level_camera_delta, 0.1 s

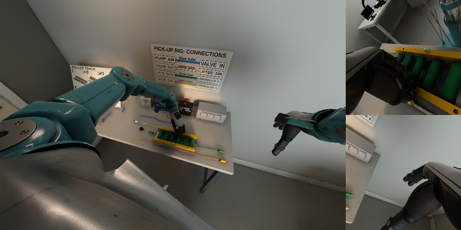R 336 320 199, 0 100 0, 57 0 82, 96, tips 15 -12 123, 21 106 124, 4 106 125. L 28 595 422, 0 100 0, -67 0 74, 24, tips 16 -26 125, 24 -65 125, 6 -65 125. Base. Head 35 47. Camera 666, 0 73 68, 100 0 0

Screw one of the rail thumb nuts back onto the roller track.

R500500500 L501497501501453500503t500501500i500497500m500497500 B500500500
